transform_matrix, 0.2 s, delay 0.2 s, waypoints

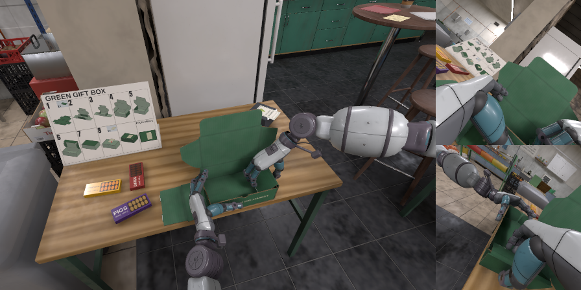R 708 -99 831, 0 0 -100, 7 100 0, 56, tips 22 20 153, 29 96 155, 6 96 155. L 709 75 856, 63 -77 -12, -77 -58 -27, 119, tips 18 38 140, 30 -129 154, 6 -123 154. Base. Camera 243 205 1505, 71 -20 -68, -28 -96 -1
right matrix: -0.998 0.070 0.001 0.708 0.070 0.998 -0.001 -0.099 -0.001 0.000 -1.000 0.831; gripper: 0.056; thumb: 0.022 0.020 0.153; index: 0.029 0.096 0.155; middle: 0.006 0.096 0.155
left matrix: -0.140 -0.766 0.627 0.709 -0.262 -0.582 -0.770 0.075 0.955 -0.272 -0.119 0.856; gripper: 0.119; thumb: 0.018 0.038 0.140; index: 0.030 -0.129 0.154; middle: 0.006 -0.123 0.154
base: 0.000 0.000 0.000

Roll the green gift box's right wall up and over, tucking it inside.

right matrix: -0.998 0.070 -0.001 0.708 0.070 0.998 -0.002 -0.099 0.001 -0.002 -1.000 0.831; thumb: 0.022 0.021 0.153; middle: 0.006 0.094 0.154
left matrix: -0.128 -0.771 0.624 0.710 -0.254 -0.583 -0.772 0.076 0.959 -0.258 -0.121 0.860; thumb: 0.019 0.038 0.140; index: 0.030 -0.130 0.154; middle: -0.001 -0.141 0.152
base: 0.000 0.000 0.001
